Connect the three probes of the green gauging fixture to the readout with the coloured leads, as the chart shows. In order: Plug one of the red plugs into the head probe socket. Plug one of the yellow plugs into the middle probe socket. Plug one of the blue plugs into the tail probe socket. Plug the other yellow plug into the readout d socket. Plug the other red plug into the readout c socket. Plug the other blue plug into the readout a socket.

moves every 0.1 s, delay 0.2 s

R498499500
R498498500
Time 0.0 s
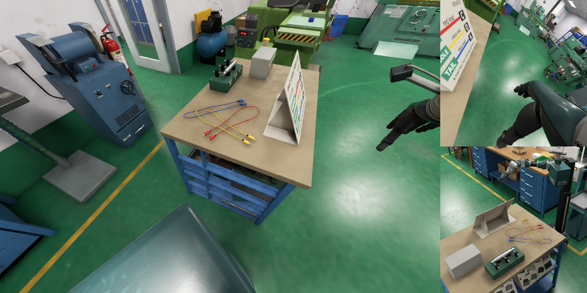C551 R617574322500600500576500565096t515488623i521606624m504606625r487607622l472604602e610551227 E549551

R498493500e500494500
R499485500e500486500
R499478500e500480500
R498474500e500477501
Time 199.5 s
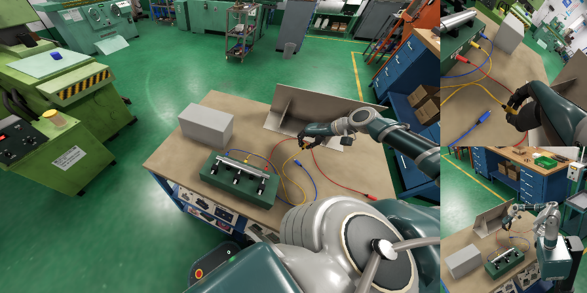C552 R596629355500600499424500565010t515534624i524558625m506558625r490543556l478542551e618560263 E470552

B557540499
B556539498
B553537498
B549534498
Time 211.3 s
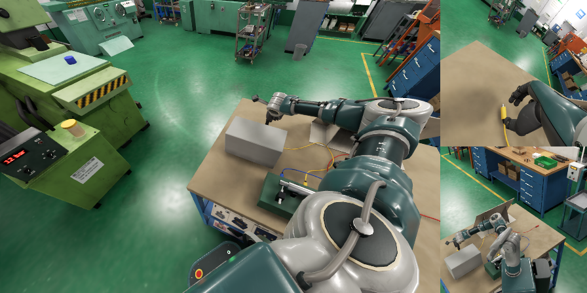C552 R567638402495600504555500584032t515524624i524570626m506570625r490540566l479539559e597557313 E470552

R500499499500509500500
R499499499500504500500
hold
R500499498500500500500
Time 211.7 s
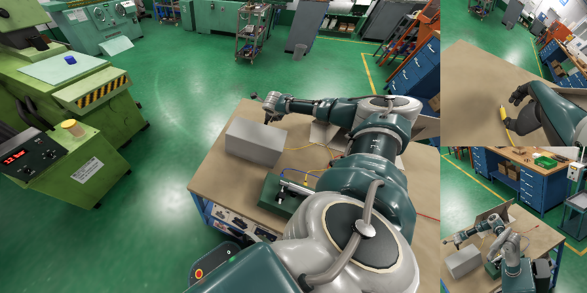C552 R567637403495600505568499574032t515524624i524570626m506570625r490540566l479539559e594557316 E470552

hold
R500499498500502500500
R499500498500505500500
R499502498500509501500
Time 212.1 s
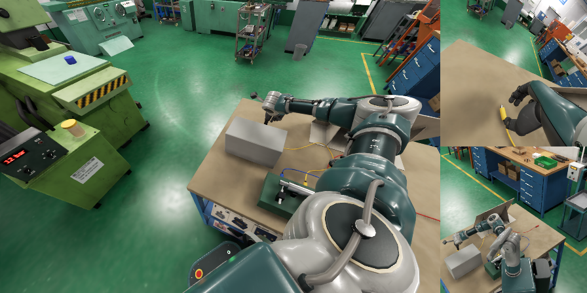C552 R567638403495600505568500573032t515524624i524570626m506570625r490540566l479539559e594557316 E470552

R500503498501513501500
R501503498501516501500
R500503498501518501500
R500503498500518501500
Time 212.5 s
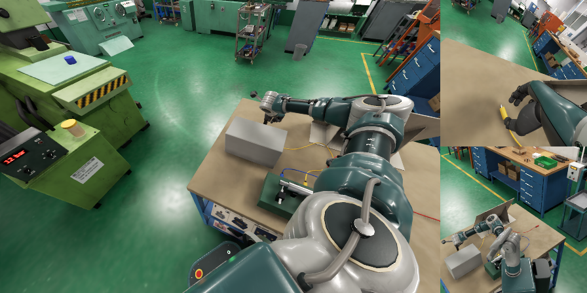C552 R567639402495600507580500560032t515524624i524570626m506570625r490540566l479539559e591558318 E470552

R500503498500518500500
R500503498501517500500
R499504497501517501500
R500504498501518501500
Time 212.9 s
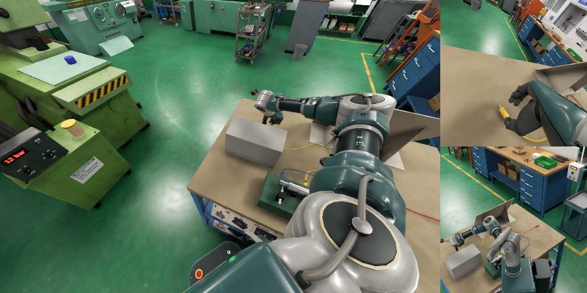C552 R567640402496600508591501541032t515524624i524570626m506570625r490540566l479539559e588559321 E470552

R500503498501518501500
R500503498501517500500e485503510
R500504498501517500500
R499503498501516500500
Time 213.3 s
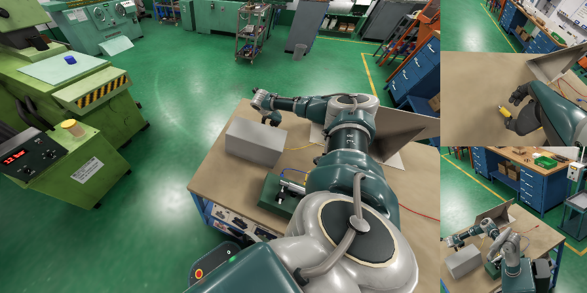C552 R568642402497599511599502514032t515524624i524570626m506570625r490540566l479539559e582562325 E470552

R499502497500513500500
R500501498500508500500
R500500498500504500500
hold
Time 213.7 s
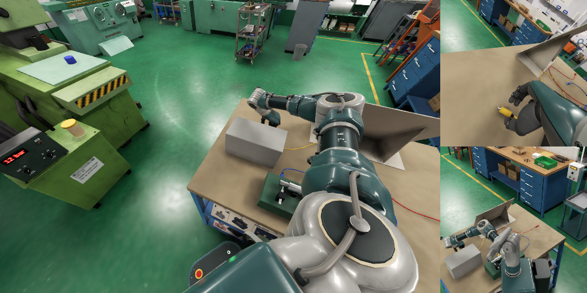C552 R568644402499599512600502496032t515524624i524570626m506570625r490540566l479539559e578563328 E470552

hold
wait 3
R500499500
hold
hold
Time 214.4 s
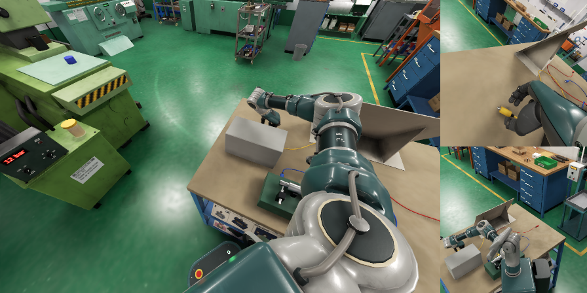C552 R568644402499599512600502494032t515524624i524570626m506570625r490540566l479539559e577563328 E470552

hold
R500500498
R500502498501499500500
R499504498501498500500
R499505498
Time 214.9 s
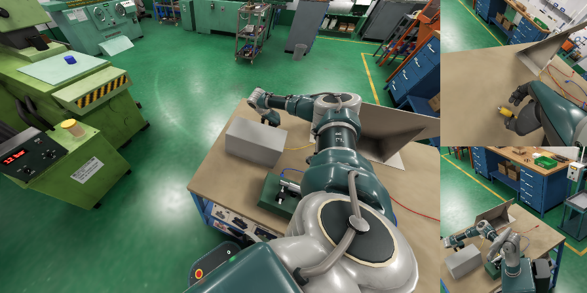C552 R568644402499599512600502495032t515524624i524570626m506570625r490540566l479539559e577563328 E470552

R499504499500498500500
R499504499
R500504498
R500505498
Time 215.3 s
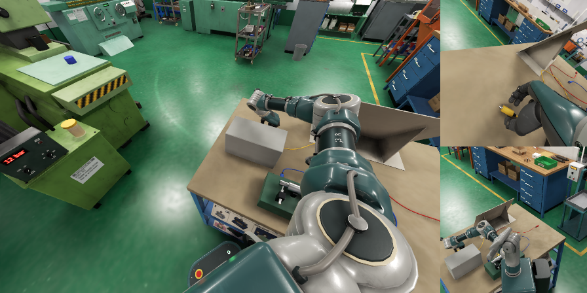C552 R568646402499599512600502497032t515524624i524570626m506570625r490540566l479539559e577564328 E470552

R500504498
R499504498
R499504498
R500504499
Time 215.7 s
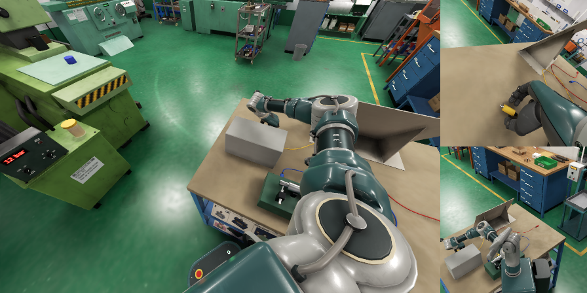C552 R568649402499599512600502498032t515524624i524570626m506570625r490540566l479539559e576565328 E470552

R499499499m500500501
hold
hold
R500499498
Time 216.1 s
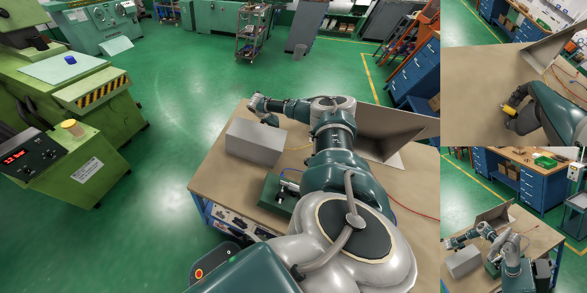C552 R568649402499599512600502498031t515524624i524570626m506570625r490540566l479539559e576565329 E470552

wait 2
Rt500504500i500496500m500496500
Rt500505500i500494500m500495500
Rt500505500i500494500m500495500
Rt500505500i500494500m500495500
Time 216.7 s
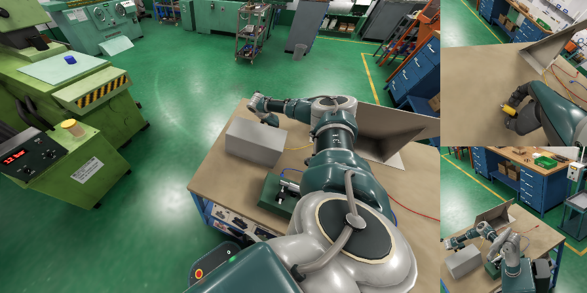C552 R568649402499599512600502498028t515526625i524568626m507568625r490540566l479539559e576565328 E470552

Rt500504500i500494500m500495500
Rt500504500i500494500m500495500
Rt500505500i500494500m500495500
Rt500505500i500493500m500495500
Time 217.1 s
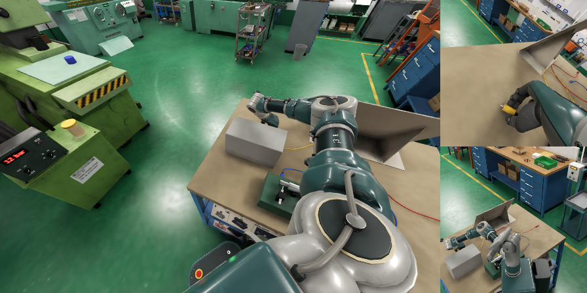C552 R568649402499599512600502498015t515531625i524560626m507562625r490540566l479539559e576565328 E470552

R499500499t500502499i500497499m500499499
Rt501507498i499496498m500498499r500500499
Rt501512496i498495497m499497498r500500497l500501498
Rm499496498l501500497
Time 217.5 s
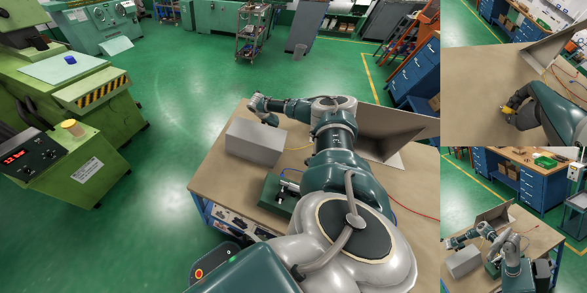C552 R568649402499599512600502498012t515531625i524557626m507559625r490540566l479539559e576565328 E470552

Rt502512497i499494498m499495498r500500497l501501497
Rm500495498r500500497l501501498
Rl500500498
Rr500500497l500500498
